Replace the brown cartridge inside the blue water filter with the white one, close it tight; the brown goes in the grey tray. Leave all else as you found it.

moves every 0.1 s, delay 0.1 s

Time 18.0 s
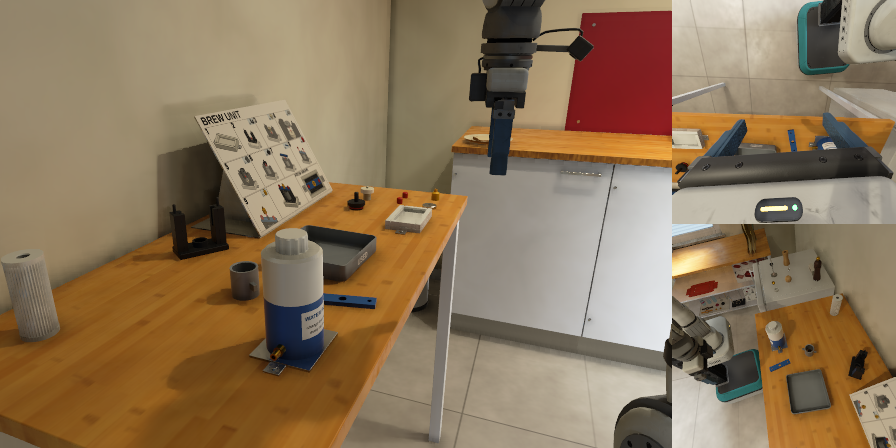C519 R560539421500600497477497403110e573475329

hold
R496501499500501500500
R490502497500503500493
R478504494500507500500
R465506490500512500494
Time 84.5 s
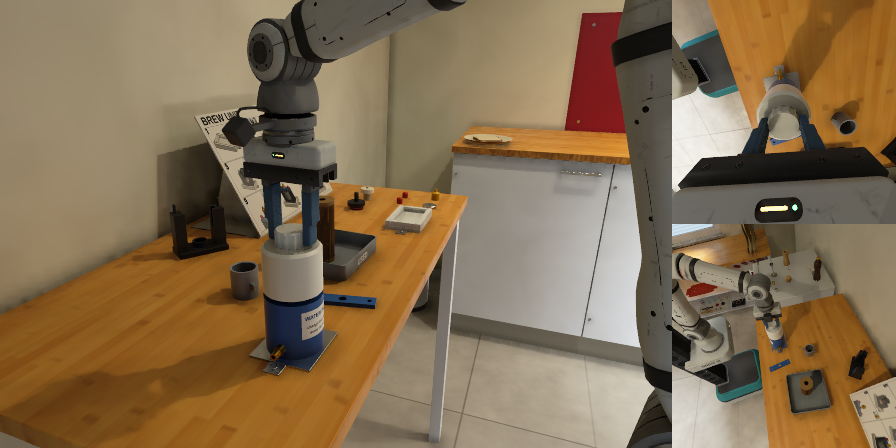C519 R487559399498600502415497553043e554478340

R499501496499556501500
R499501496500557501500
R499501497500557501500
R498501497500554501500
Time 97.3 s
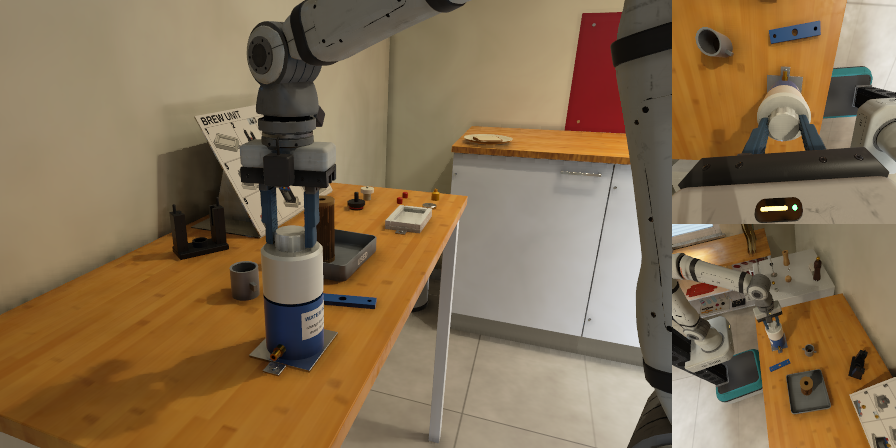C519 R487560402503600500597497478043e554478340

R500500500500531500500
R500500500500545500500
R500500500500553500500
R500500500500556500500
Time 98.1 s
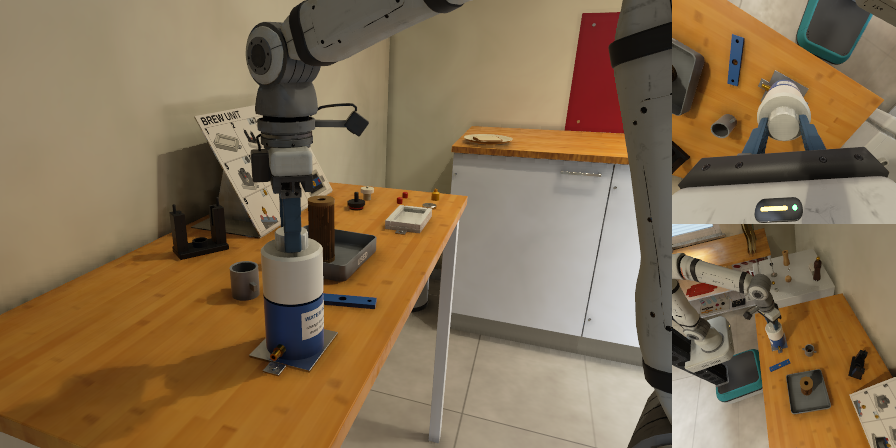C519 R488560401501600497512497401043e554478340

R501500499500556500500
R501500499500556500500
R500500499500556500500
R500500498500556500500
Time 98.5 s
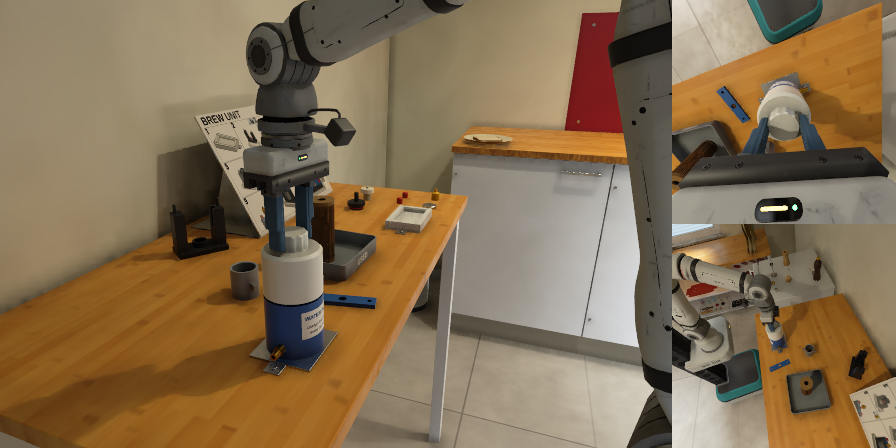C519 R488560399498600498428497430043e554478340

R500500498500556500500
R500500498500556500500
R499500498500556500500
R499500498500556500500
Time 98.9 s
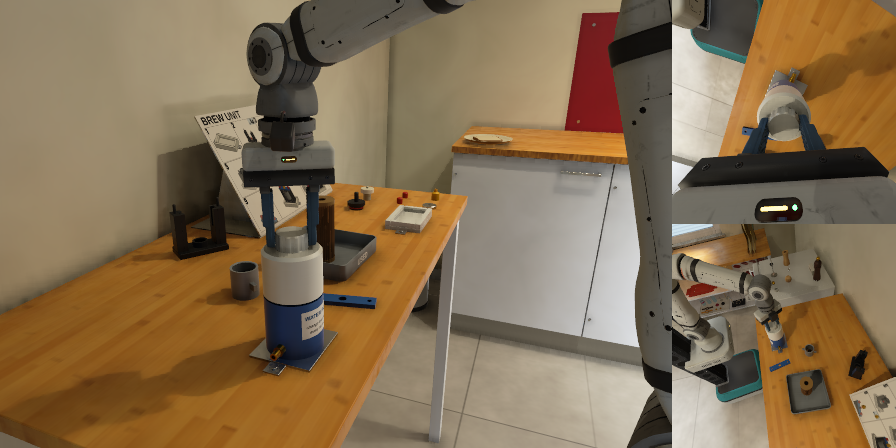C519 R487560399497600499400497494043e554478340

R499501498500556500500
R500501499500556500500
R500501499500556500500
R500501499500556500500
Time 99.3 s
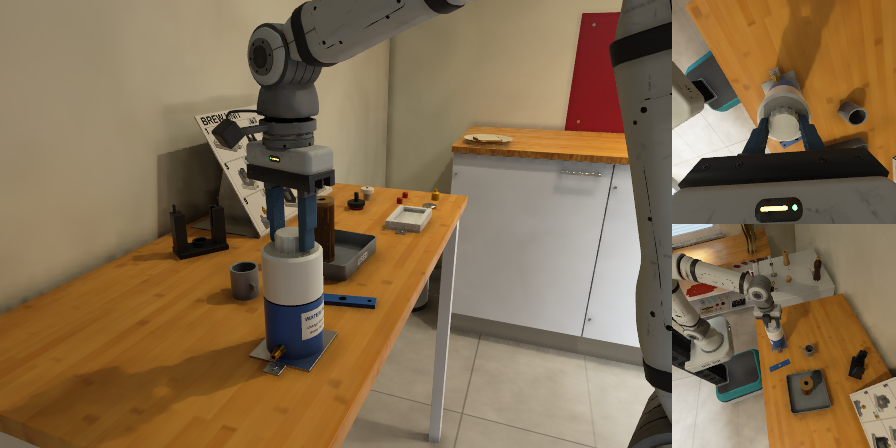C519 R486560399497600502428497569043e554478340

R500501499500556500500
R500501499500556500500
R500501499500550500500
R500501499500539500500
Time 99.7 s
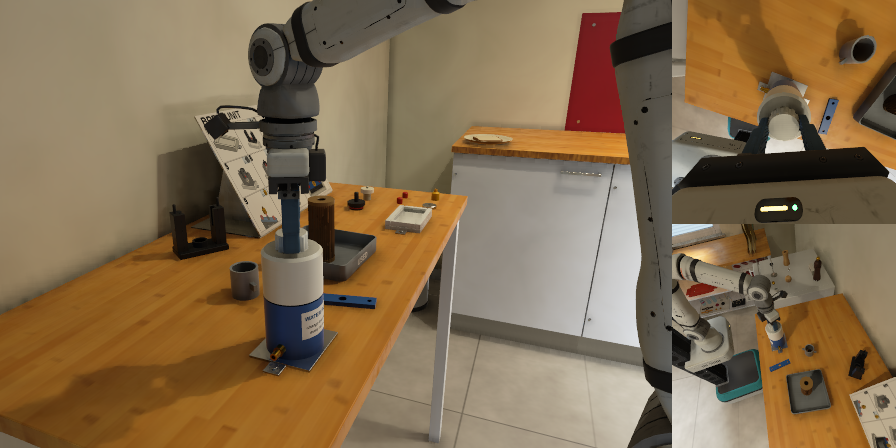C519 R485561400499600503501497600043e554478340

R500501499500525500500
R500501499500511500500
hold
hold
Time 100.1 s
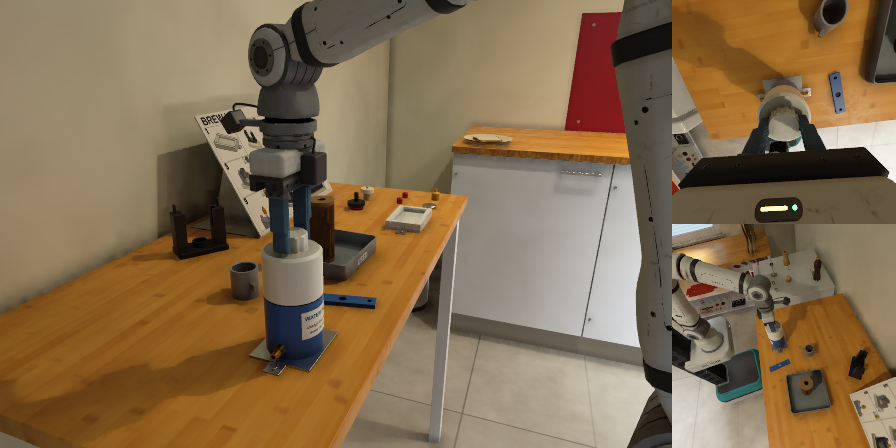C519 R485561400501600503540497592043e554478340

R500501500500500500514
R500501500500500500511
hold
hold
R500500500500497500500
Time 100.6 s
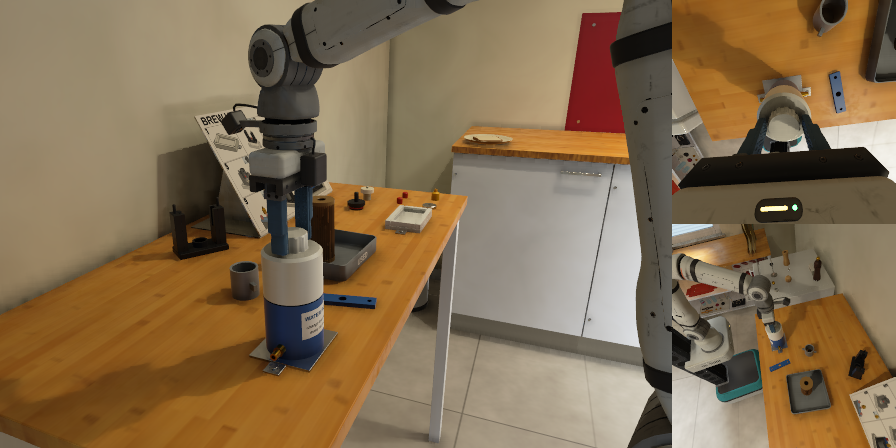C519 R485561400501600503540497592054e554478340

R500499500500489500500
R499499500500478500500
R500499500500464500500
R500500499500454500500
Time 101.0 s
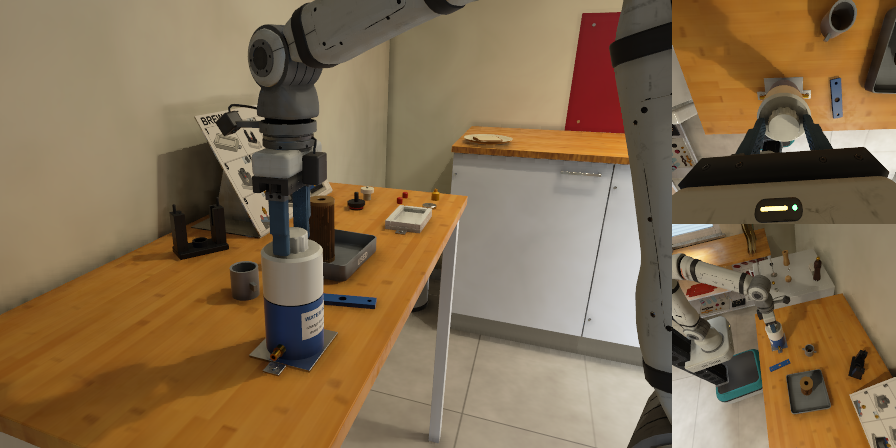C519 R485561400500600503525497597054e554478340

R500500500500449500500
R500500500500448500500
R500500500500448500500
R500500500500448500500
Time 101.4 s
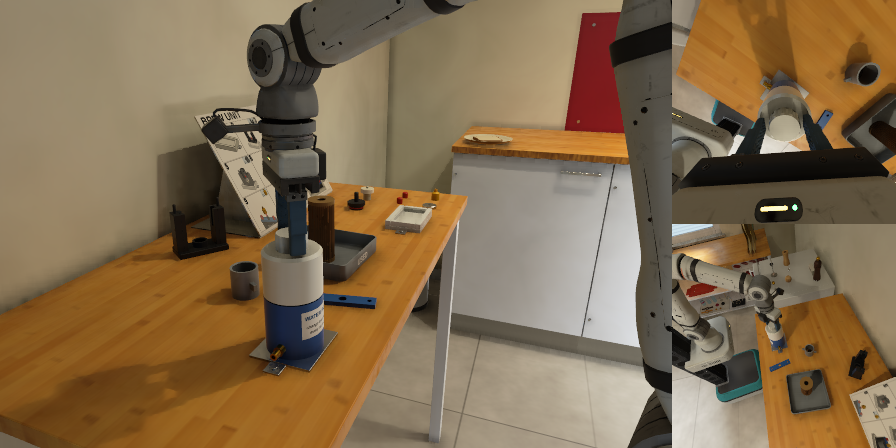C519 R486561399498600502456497590054e554478340

R500500500500448500500
R500500500500448500500
R500500500500448500500
R500499500500449500500
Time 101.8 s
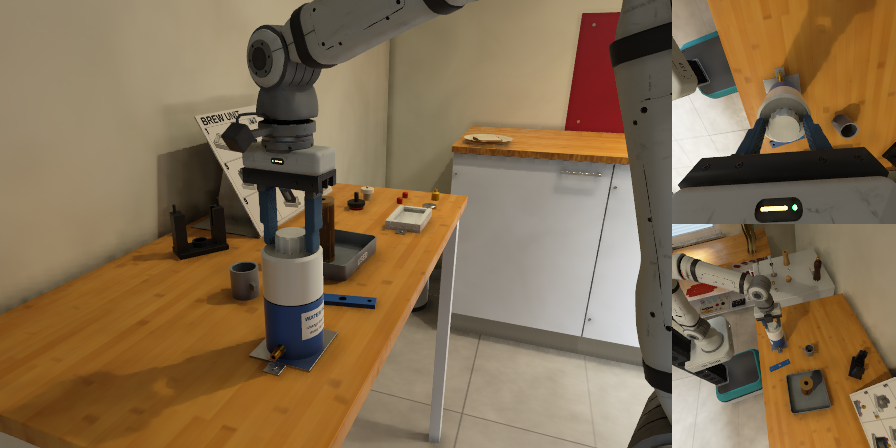C519 R487561398497600501406497535054e554478340

R500499500500449500500
R500500500500448500500
R501500500500448500500
R501500500500448500500
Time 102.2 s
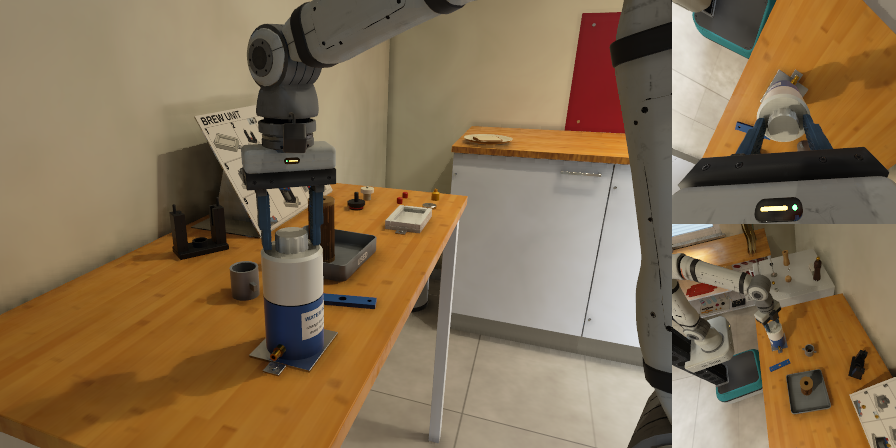C519 R488561399497600499408497461054e554478340

R500500500500448500500
R500500500500448500500
R500500500500448500500
R500499500500450500500
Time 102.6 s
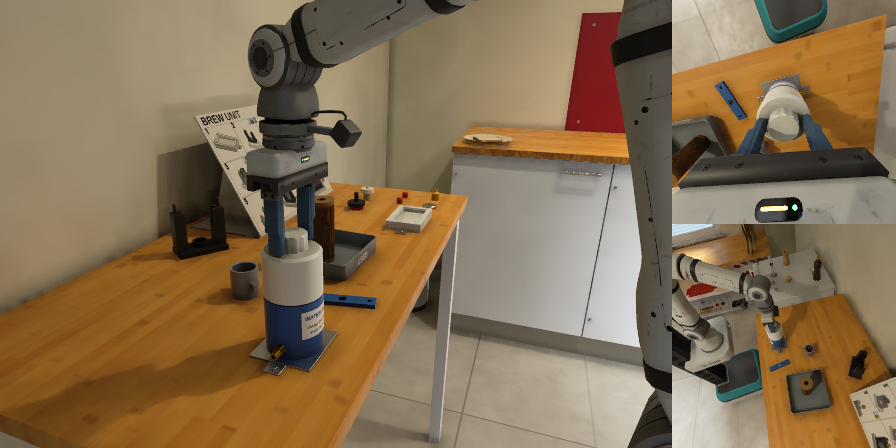C519 R489561400499600497460497408054e554478340

R500499500500458500500
R499500500500470500500
R500500500500484500500
hold
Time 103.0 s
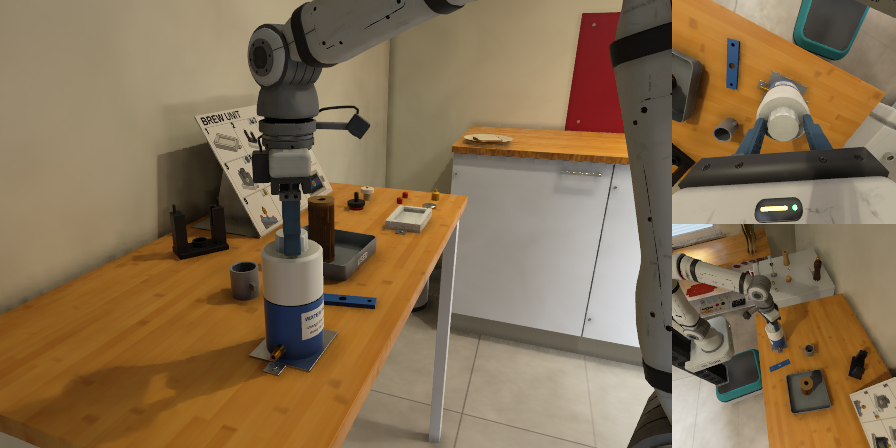C519 R488561401501600497519497402054e554478340

hold
R500500500501500500460
R500500500501500500460
R500500500500500500460
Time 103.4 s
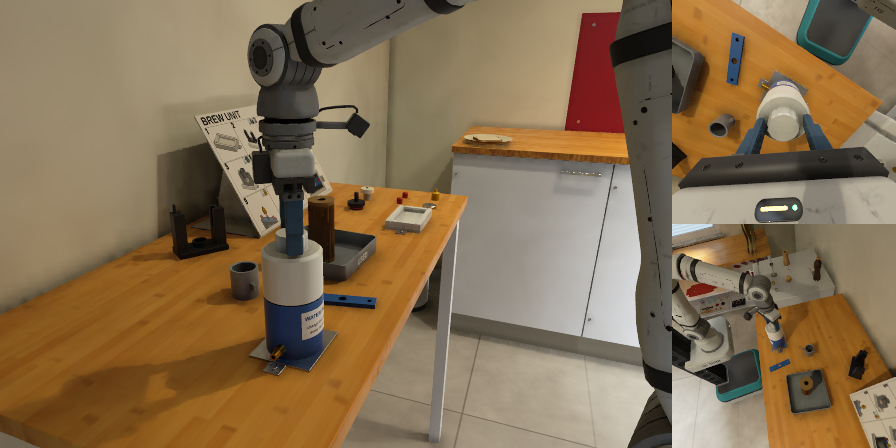C519 R488561401501600497524497403051e554478340

R500500500499500500460
R500500500499502500490
R500500500499511500490
R500500500499523500490
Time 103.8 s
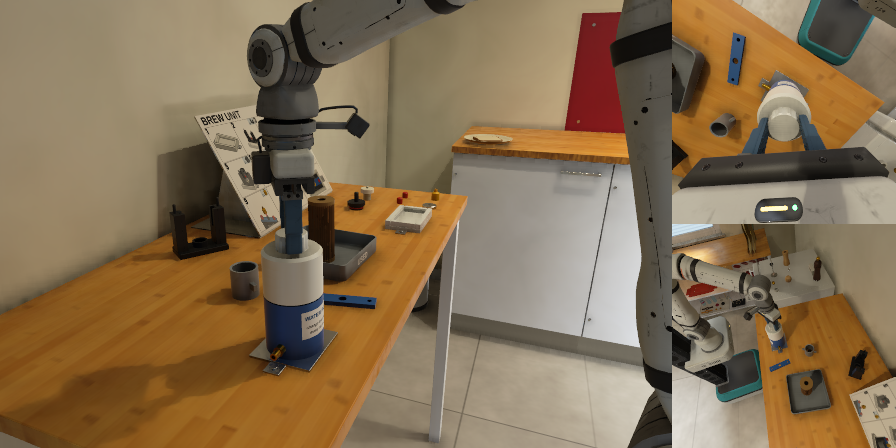C519 R488561401501600498523498403043e554478340

R500500500499538500500
R500500499499550500500
R500500499499555500500
R500500499499555500500
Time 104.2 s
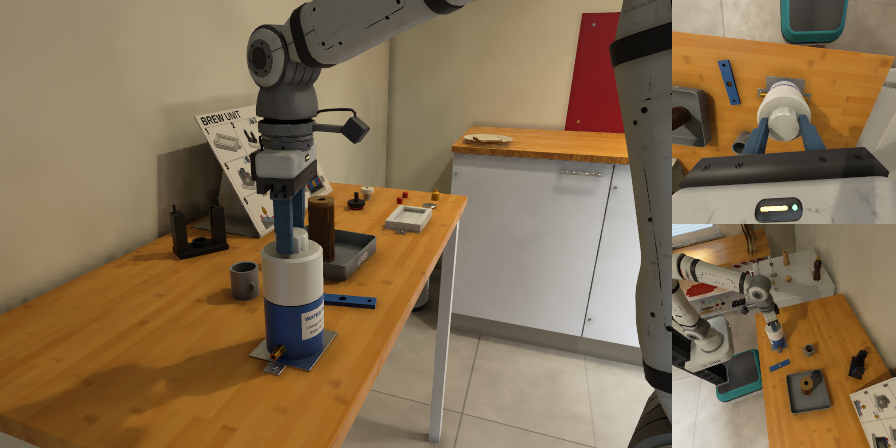C519 R488561400500600498473498404043e554478340

R500500499499555500500
R500500499500556500500
R500500499500556501500
R500500499500556501500
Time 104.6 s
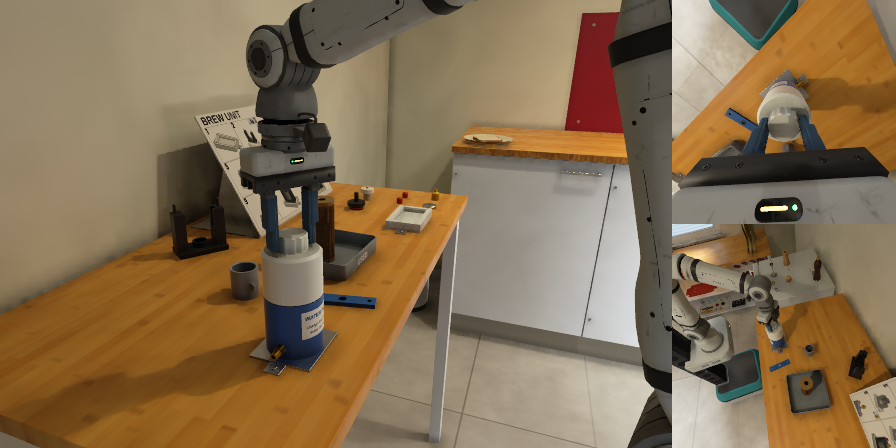C519 R488561399498600499412498453043e554478340

R500500499500556501500
R500500499500555501500
R500500499500555501500
R500500499500556501500
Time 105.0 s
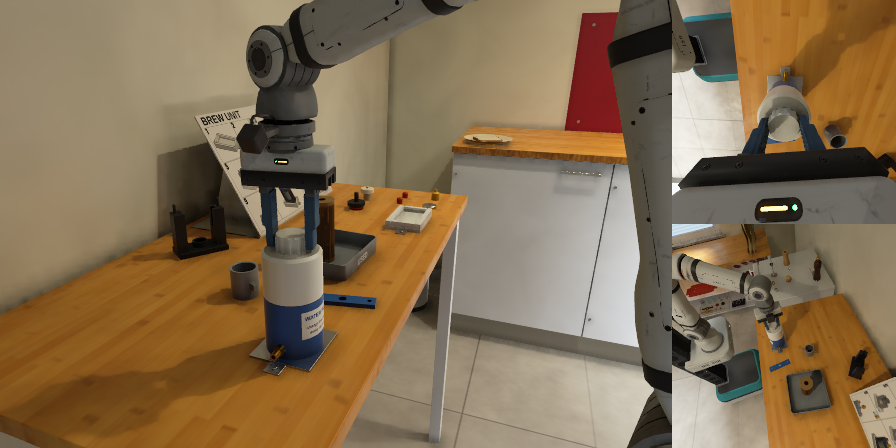C519 R487561398498600500405498532043e554478340

R500500499500556501500
R499500500500554500500
R499500500501548500500
R499500500501541500500
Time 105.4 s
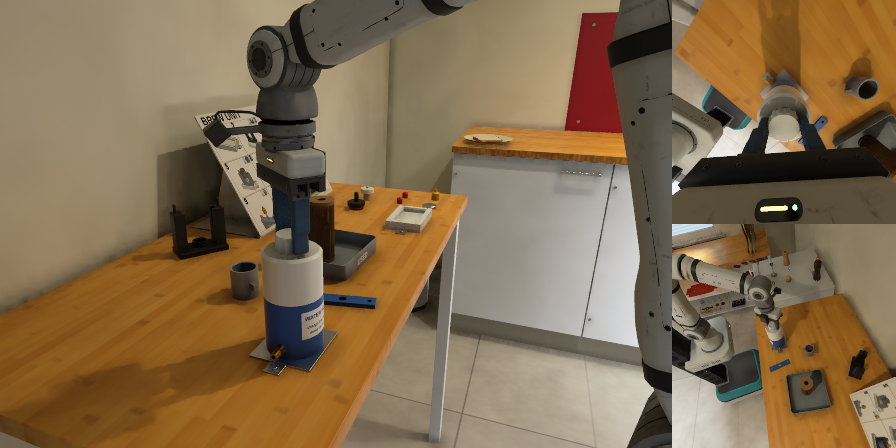C519 R486561399499600502457498590043e554478340

R499500500501534500500
R499500500501528500500
R500500500501522500500
R501500499500518500500
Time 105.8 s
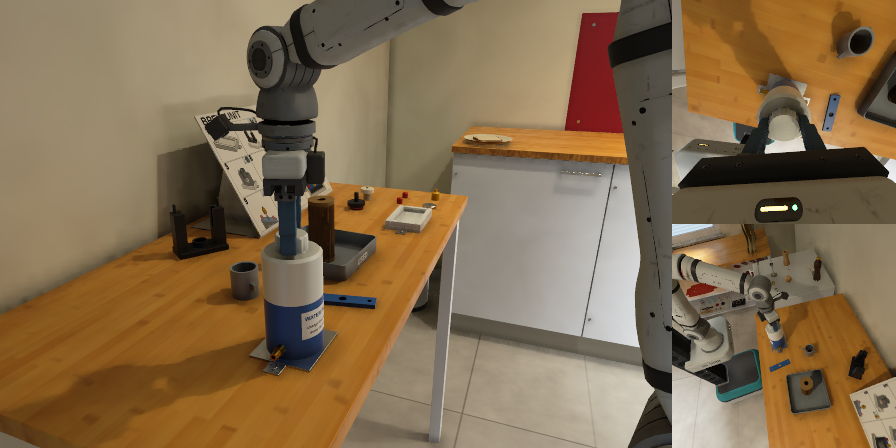C519 R485561400500600503504497600043e554478340

R501500499500512500500
hold
hold
R501500499500502500519
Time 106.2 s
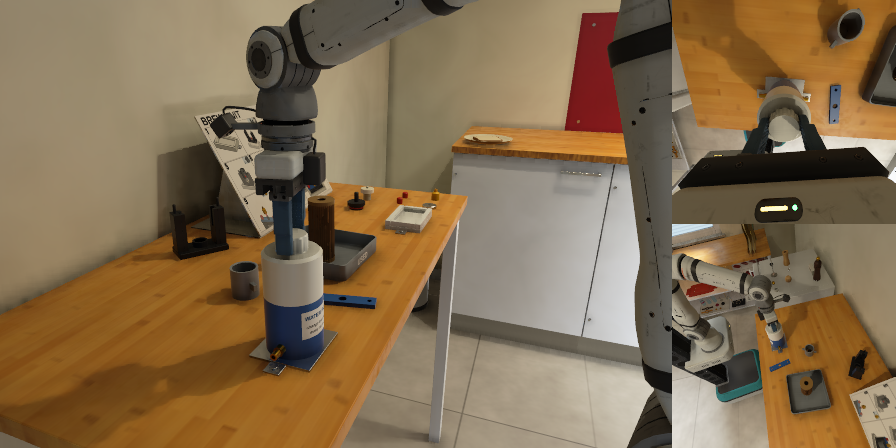C519 R485561400500600503519497598043e554478340

hold
hold
hold
hold
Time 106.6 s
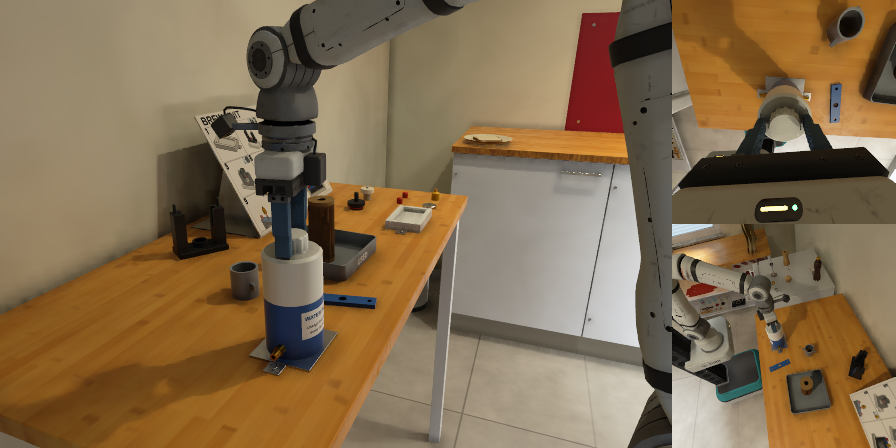C519 R485561400500600503520497598058e554478340

hold
R500499500500500500506
R500494501
R499486501500500500518
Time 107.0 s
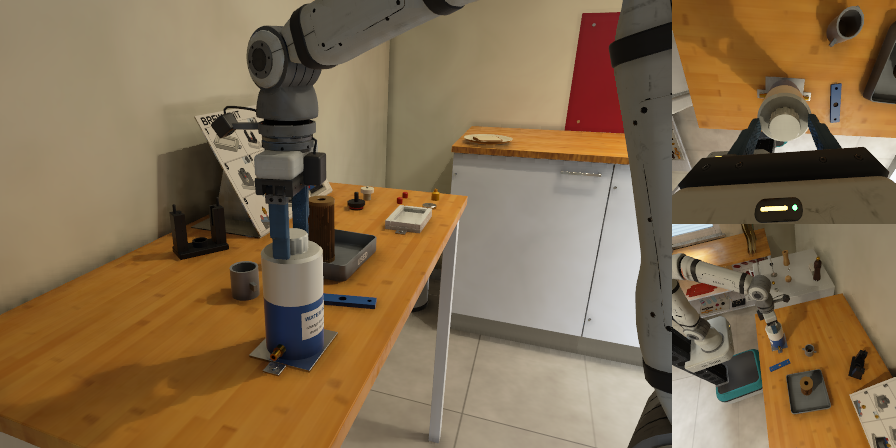C519 R485561400500600503521497598068e554478340

R499473500
R499463499500500500527
R500457499
R501458499500500500516
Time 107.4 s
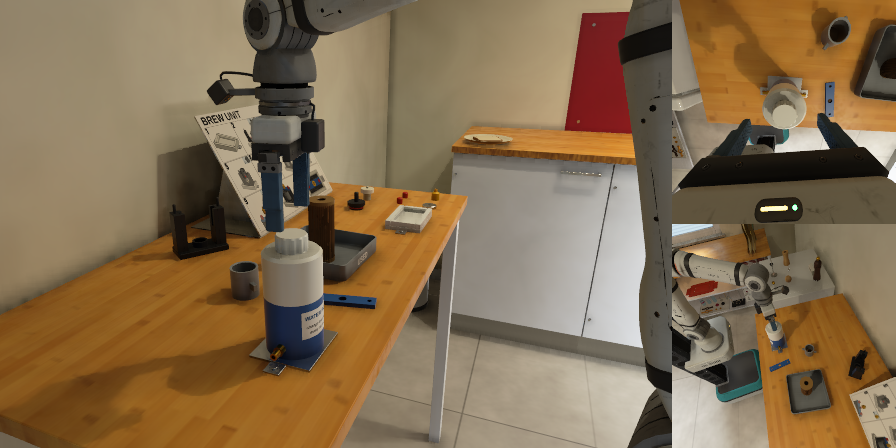C519 R485549400500600503521497598099e555478339

R502468499
R501480499
R500490500
hold
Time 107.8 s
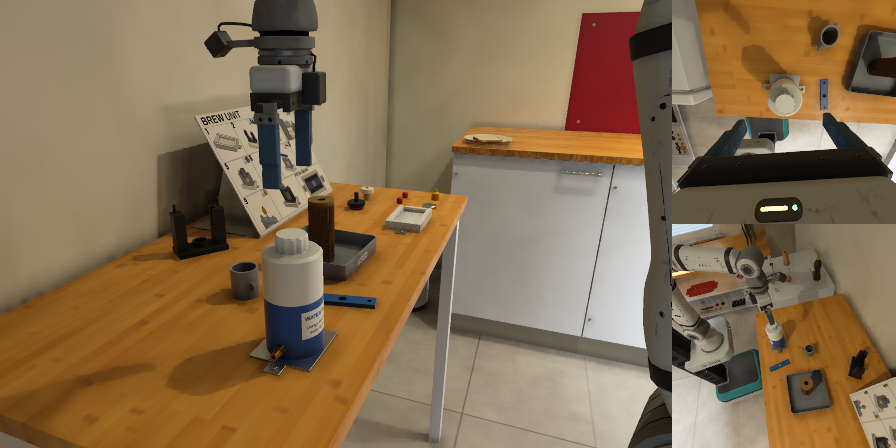C519 R485537399500600503521497598110e556477337

hold
hold
hold
hold
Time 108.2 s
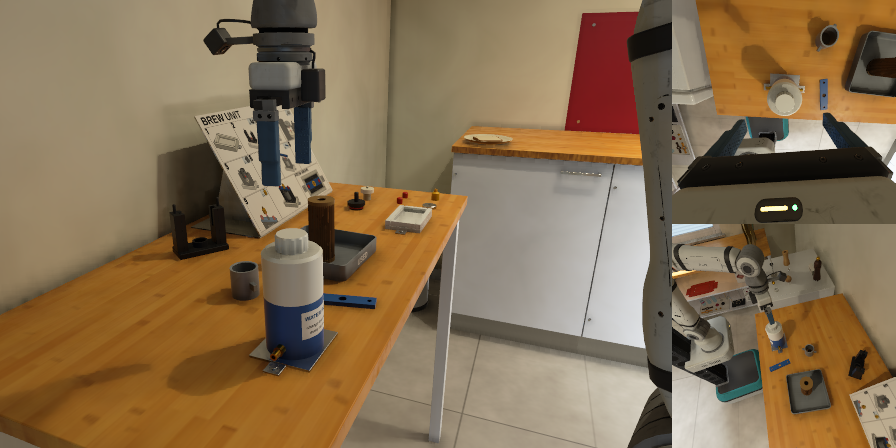C519 R485536399500600503521497598110e556477338

hold
hold
hold
hold
